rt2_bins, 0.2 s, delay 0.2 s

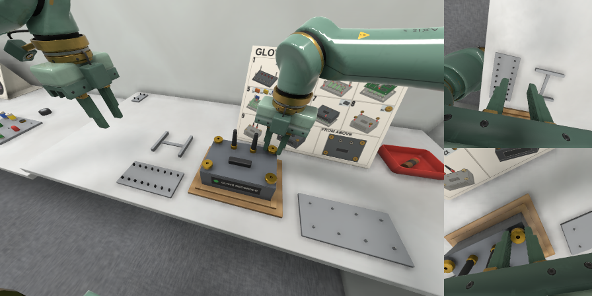R 537 -32 914, 1 0 -100, -23 -97 -1, 23. L 449 352 992, 0 0 -100, 100 0 0, 32. Base. Camera 237 22 1183, 68 19 -70, 27 -96 0

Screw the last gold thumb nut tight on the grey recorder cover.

0 128 128 128 128 128 67 209 128 128 128 128 128 128 180 128 128 128
